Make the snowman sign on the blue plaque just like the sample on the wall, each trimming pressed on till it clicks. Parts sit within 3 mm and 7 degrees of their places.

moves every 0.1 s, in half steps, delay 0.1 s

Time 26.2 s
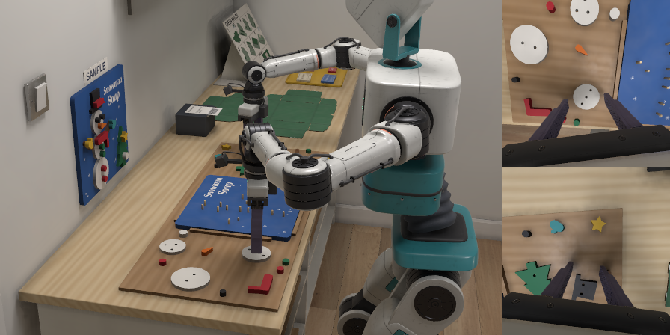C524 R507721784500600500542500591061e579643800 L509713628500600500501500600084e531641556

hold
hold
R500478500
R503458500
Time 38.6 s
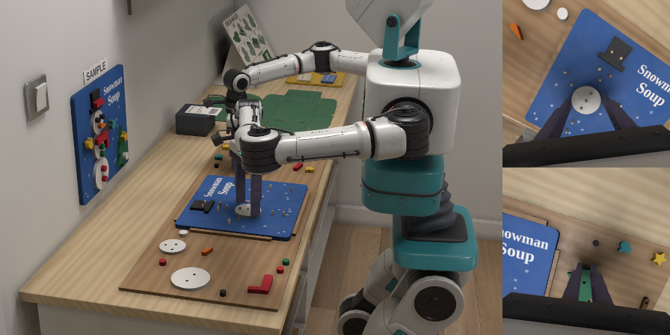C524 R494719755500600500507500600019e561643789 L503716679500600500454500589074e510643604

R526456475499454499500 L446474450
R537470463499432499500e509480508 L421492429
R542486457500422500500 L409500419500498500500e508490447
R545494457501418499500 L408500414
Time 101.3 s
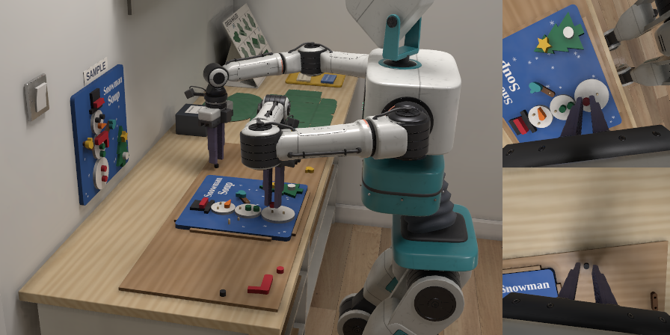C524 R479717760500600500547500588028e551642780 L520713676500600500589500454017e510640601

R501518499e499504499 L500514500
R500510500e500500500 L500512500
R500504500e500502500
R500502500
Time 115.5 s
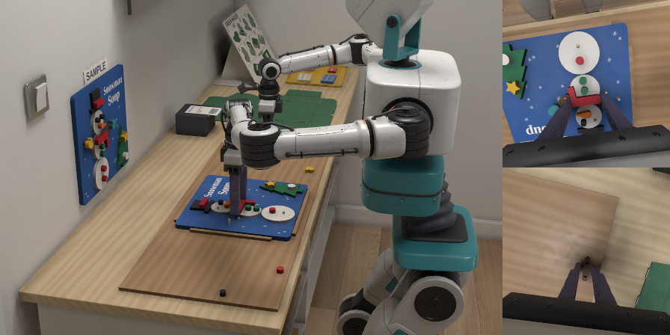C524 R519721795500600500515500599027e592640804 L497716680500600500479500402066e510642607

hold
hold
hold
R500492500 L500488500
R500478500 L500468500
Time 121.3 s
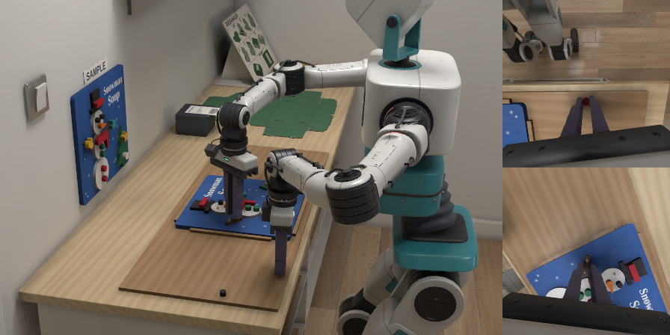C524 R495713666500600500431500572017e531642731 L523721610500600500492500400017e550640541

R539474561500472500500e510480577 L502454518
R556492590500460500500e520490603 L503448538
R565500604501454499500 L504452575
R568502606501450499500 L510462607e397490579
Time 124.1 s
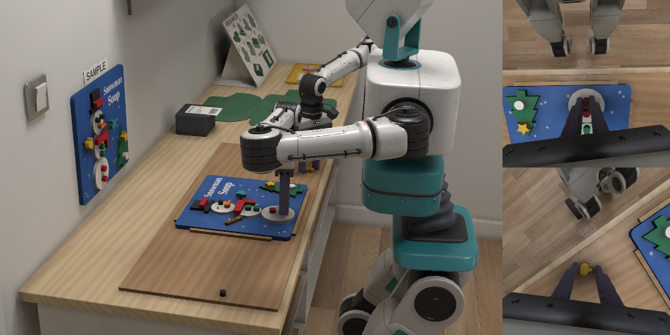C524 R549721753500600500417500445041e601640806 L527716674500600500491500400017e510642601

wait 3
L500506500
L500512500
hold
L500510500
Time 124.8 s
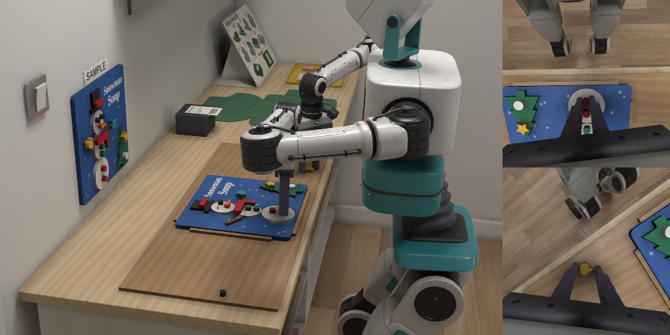C524 R549721753500600500417500445041e601640806 L527716674500600500491500400017e510642601

hold
hold
L500504500
L500498500
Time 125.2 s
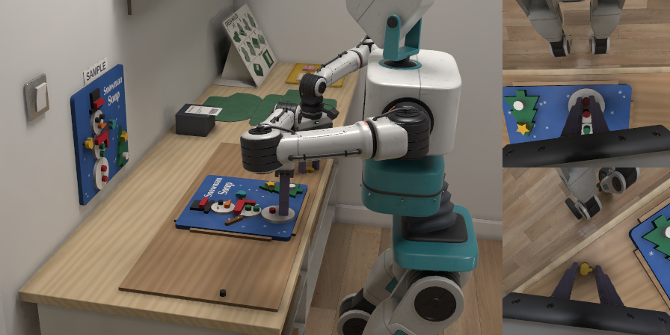C524 R549721753500600500417500445041e601640806 L527716674500600500491500400017e510643601

hold
hold
R500500500
hold
hold
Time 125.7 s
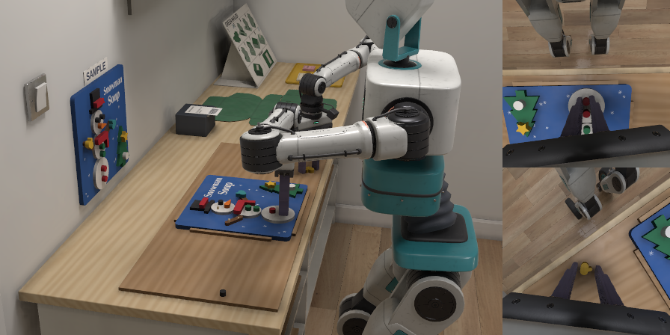C524 R549721753500600500417500445041e601640806 L527716674500600500491500400017e510643601

R500500500500500500483 L500498500500500500515
L500498500500500500505
hold
hold
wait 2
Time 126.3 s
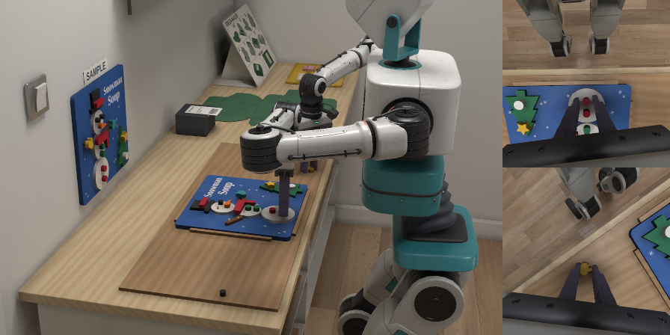C524 R549721753500600500417500445026e601640806 L527716674500600500491500400022e510642601

R500492500 L500490500
R500478500 L500470500
R495462493500504500500e497486503 L497460492500498500500
R488450481500510500500e476482500 L491468478500494500500
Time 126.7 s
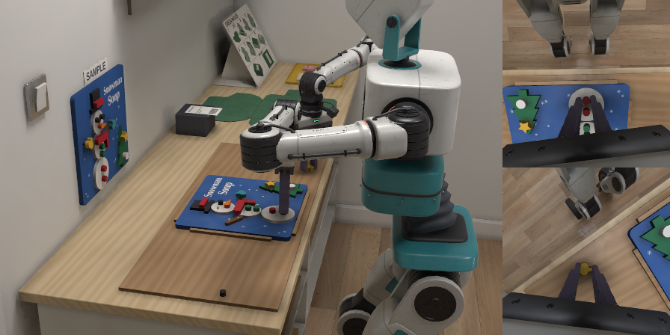C524 R549719753500600500417500445026e602639806 L527713674500600500491500400022e510641601

R473448459500518500500 L480484454500488500507
R455456431500530500500 L466494425500480500500
R441470413499538499500 L458500404500474500500
R435488405499542499500 L455502396500474500500
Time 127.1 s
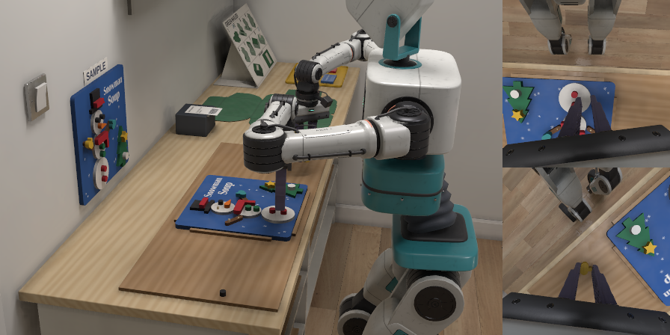C524 R543708745499600500410500457026e589636804 L523708664500600500500500400022e512638589

R434498403500544500500 L453500394500474500500e548490392
R435500405500544500500e383500430 L453500394499472499500
R435500405499544501500e397496423 L453500394499472499500
R435500402499544501500 L453500394499472501500
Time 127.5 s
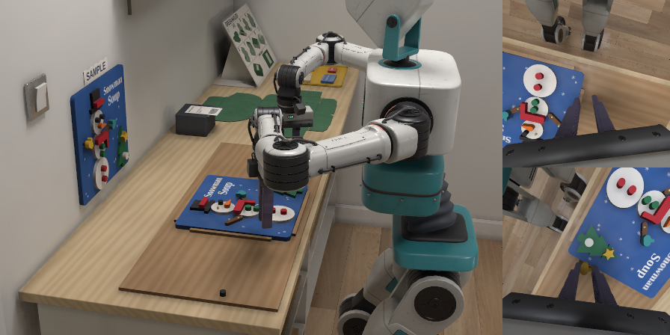C524 R530707723501600501401501488026e562637791 L513708641500600501521501402029e523637566

R435500402499544501500 L452500393499472501500
R435500405499544501500 L452500393499474499500
R434500406500544503500 L453500394499474499500
R434500403500544503500 L453500394499472501500
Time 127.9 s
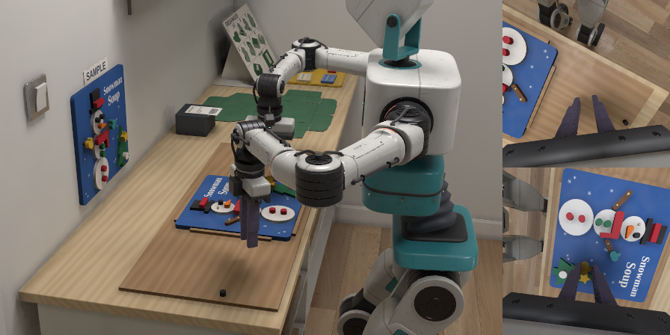C524 R516707702501600500402501522026e543637771 L503708617500600501541501409029e538637550

R434500403499544501500e455498404 L455502396499472501500
R434502406499544501500e464496401 L455506398499474501500
R433500408500542503500 L464514415497478500500
R436500408499540504500 L475526442497486500500
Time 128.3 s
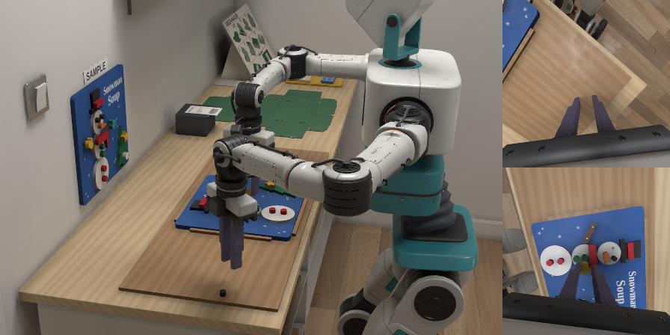C524 R504707683501600501413501549026e533637748 L495709597500600501557501418029e548637542

R448502424497534503500 L485524469499492501500
R463504452499524501500 L495512487
R479506475500514503500
R491512492
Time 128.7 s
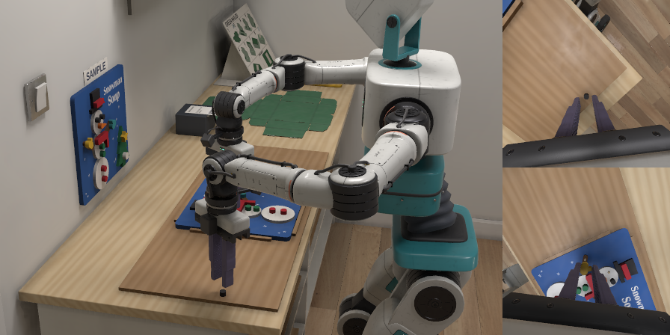C524 R492707664501600500431501572026e530638728 L490713585500600500565500424029e551638541

R494514500
R497506503499500501500
R499500501
hold
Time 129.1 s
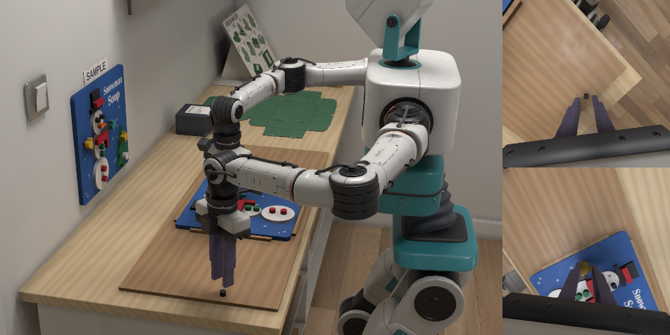C524 R491709663500600500432500574026e530639726 L490713585500600500565500424029e551638541

hold
R500514500 L501518501
R500526500500500500490 L501534501
R500526500500500500490 L500534500
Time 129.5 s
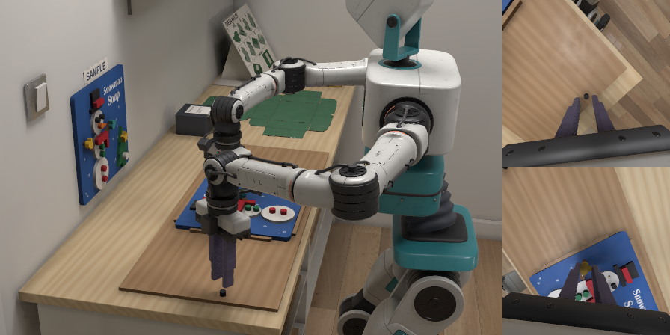C524 R490710663500600500432500574026e530640727 L490714586500600500564500424029e550638541

R500518500500498500490 L500526500500502500500
R501514501 L500518500
R500512500500500500500 L500510500
R500508500 L500506500
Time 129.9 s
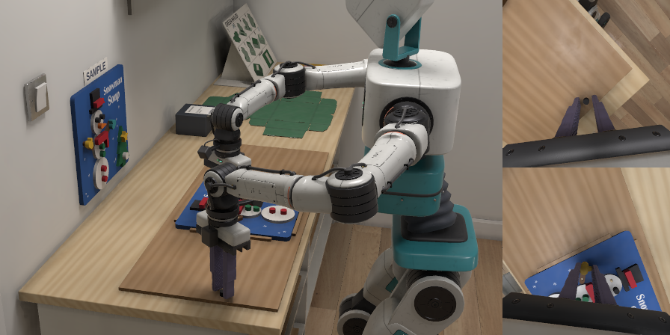C524 R491715663500600500432500573026e531642726 L490721586500600500564500423029e550640542

hold
hold
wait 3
R500506500
R500512500
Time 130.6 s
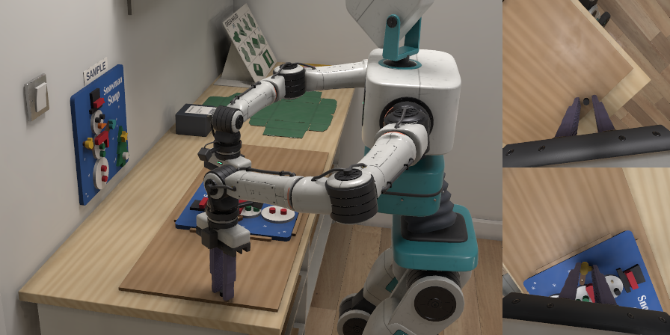C524 R491716663500600500432500573026e531643726 L490721586500600500564500423029e550640542

hold
hold
hold
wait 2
R500506500
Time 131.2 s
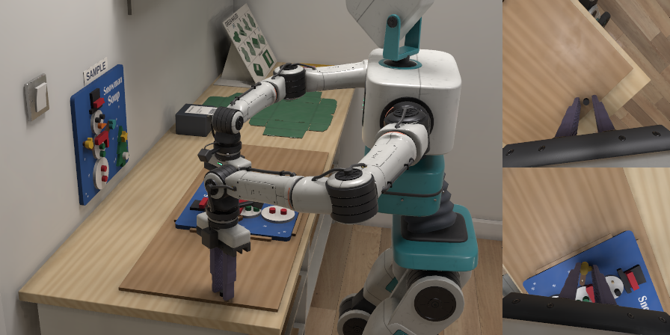C524 R491716663500600500432500573026e531643726 L491721586500600500564500423029e550640542

R500502500
R500498500
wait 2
R500498500500500500515 L500498500500500500483
R500498500500500500505e500494500
Re499492499
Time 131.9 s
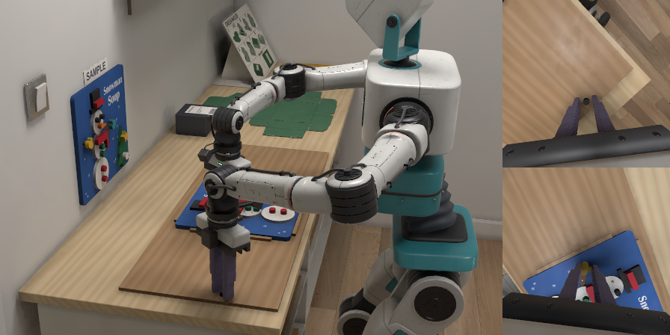C524 R491716663500600500432500573026e531643726 L490721586500600500564500423029e550640542

Le501496499
hold
hold
hold
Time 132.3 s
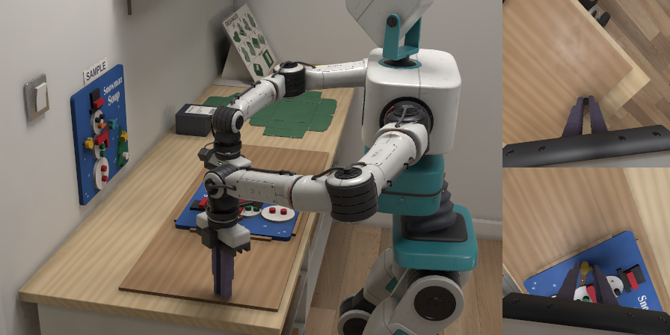C524 R491716663500600500432500573031e531642726 L490721586500600500564500423014e550639542

hold
R500490500 L500492500
R500468500 L500478500
R502460510 L499460510
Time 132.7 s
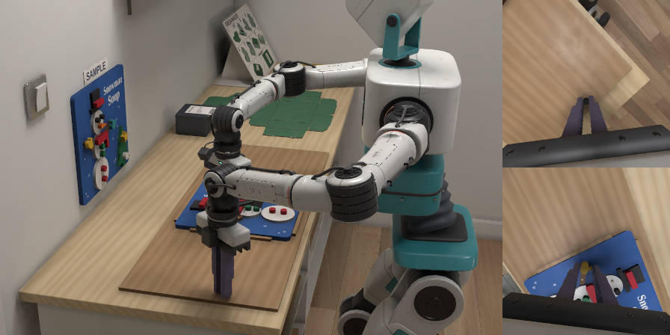C524 R491715663500600500432500573031e531642726 L490721586500600500564500423014e550639542

R505468524 L498448523
R513482550500500500520 L498448550
R520490584 L496458581
R524492607 L494474604
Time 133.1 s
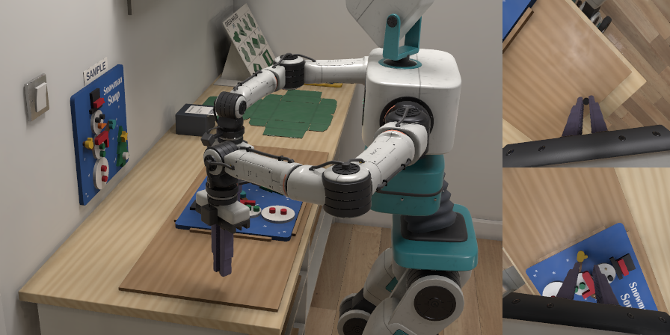C524 R492708671499600500432499573031e531638733 L490710593500600500564500423014e547637543

R527488615e528490614 L494490612e430490555
R529484616e538484612 L495498615
R530480618e545486604 L495498615
R529480619e552492597 L495500615
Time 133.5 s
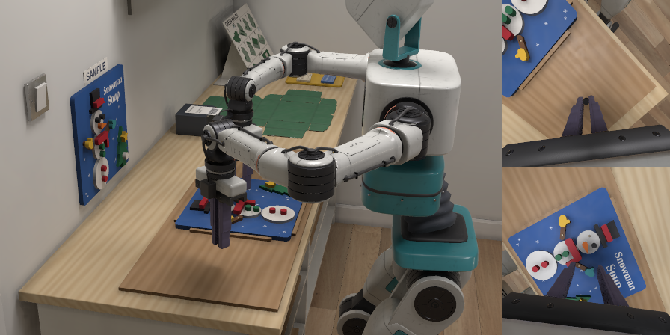C524 R498705696499600500432499573051e536637758 L488707618500600499564499423014e532636554

R527482618e559490590 L493500613
R530484618e566490585 L493502613
R530482618e571494579 L495500615
R529480616e572492569 L495500615501498501500e475498550
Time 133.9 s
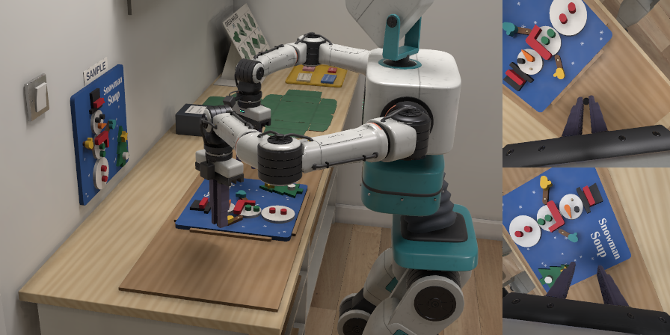C524 R504701722499600500432500573051e549634779 L486707643500600499564499423014e519636573

R527482612 L493500613e467504600
R522484594 L493500613
R515490563 L494498612
R508494532 L495502591
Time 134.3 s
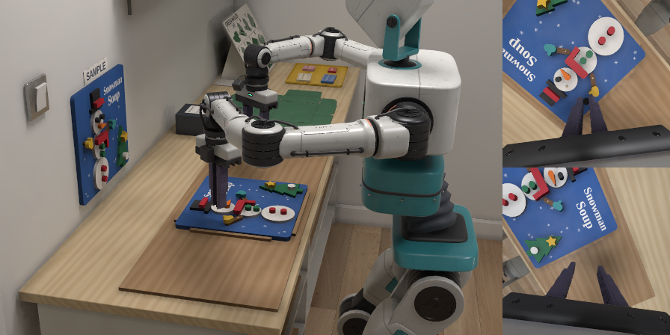C524 R509697744499600500432500573051e565633793 L485707668500600499565499424014e511637595

R503498511 L494504560
L496508531
L498512511
L499512501
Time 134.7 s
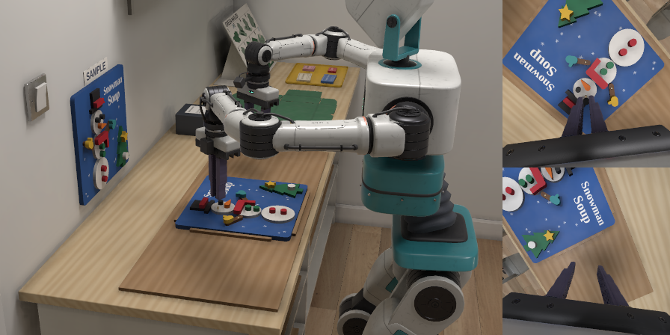C524 R509697747500600500432500573051e567633795 L484708679500600499565499424014e510638609

hold
hold
L501500499
hold
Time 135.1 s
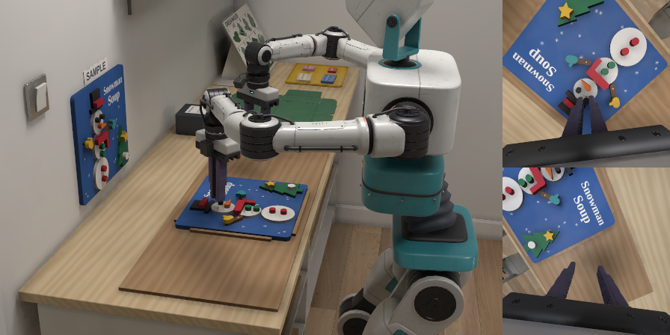C524 R509697747500600500432500573051e567633794 L484709680500600500565500424014e510639609

hold
L500514500
L500526500500500500493
L500526500500500500493
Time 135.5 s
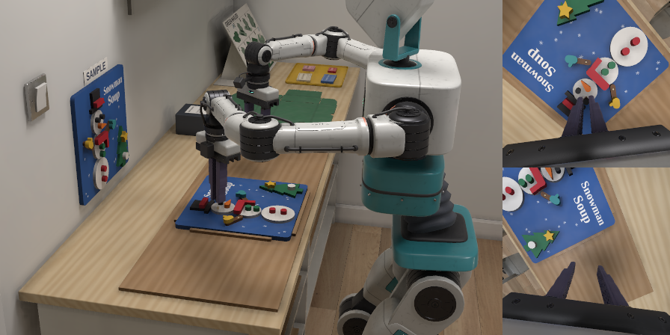C524 R509697747500600500432500573051e567633794 L484711680500600500565500424014e510639609

L500518500500500500493
L500514500
L500512500
hold
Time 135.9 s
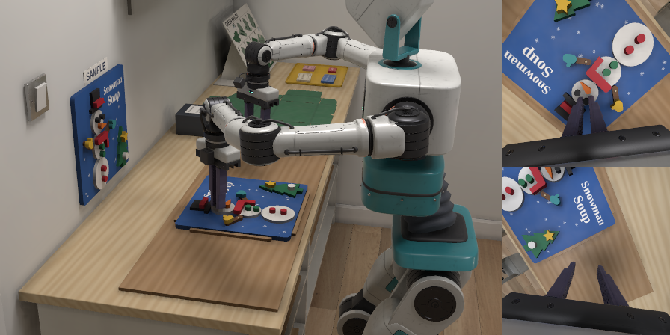C524 R509697747500600500432500573051e567633794 L484715680500600500565500424014e510642609

hold
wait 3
L500508500
L500512500
L500512500
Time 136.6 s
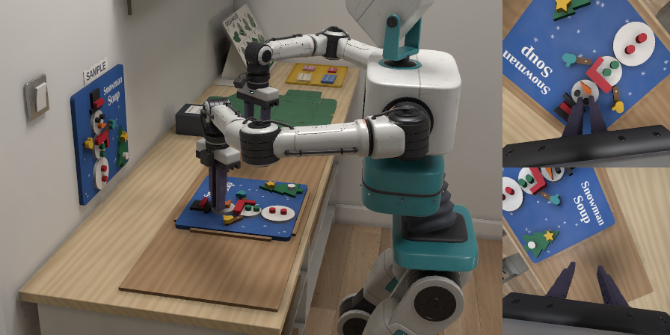C524 R509697747500600500432500573051e567633794 L484716680500600500565500424013e510642609

hold
hold
L501504501
L501498501
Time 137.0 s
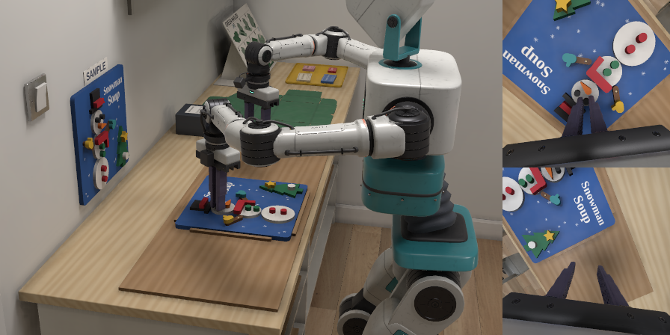C524 R509697747500600500432500573051e567633794 L484716680500600500565500424013e510642610

R499500501
hold
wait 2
L500498500501500499514
L500498500501500499505
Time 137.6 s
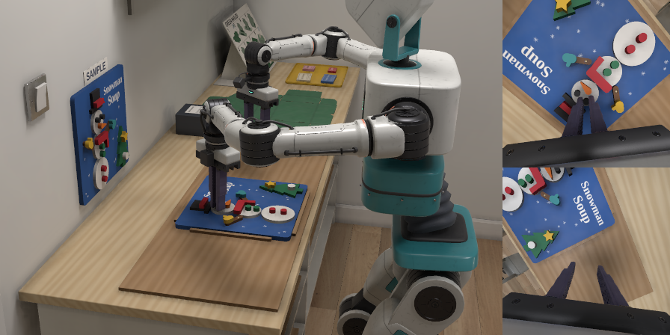C524 R509697747500600500432500573051e567633794 L484716680500600500565500424013e510642610

L501498501500500500500
hold
hold
hold
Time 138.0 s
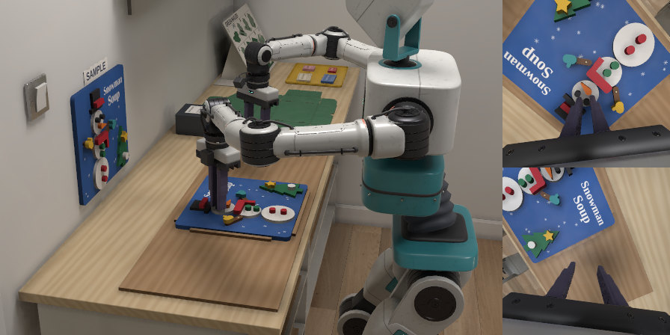C524 R509697747500600500432500573051e567633794 L484716680500600500564500424018e510642610

L499490499e499488501
L499470499e499478499
L500460492
L498470479
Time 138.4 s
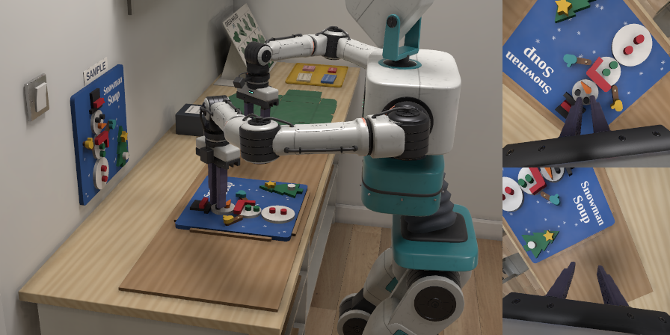C524 R509697747500600500432500573051e567633794 L484713680500600500564500424018e510640609

L494478456500500500520
L490476428
L489472408
Re500502500 L489468400e516482412
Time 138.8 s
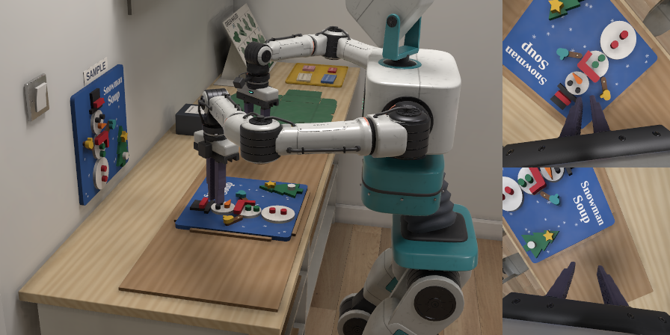C524 R509697747500600500432500573051e567633794 L483707670500600500564500424018e510637600

L489468400e521478416
L489468403
L491472418
L494480445
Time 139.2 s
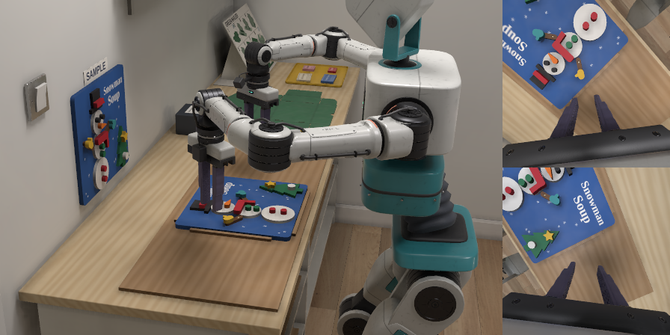C524 R509697747500600500432500573051e567634794 L481700648499600500564501424038e515633581

L497490470
hold
L499500499
hold
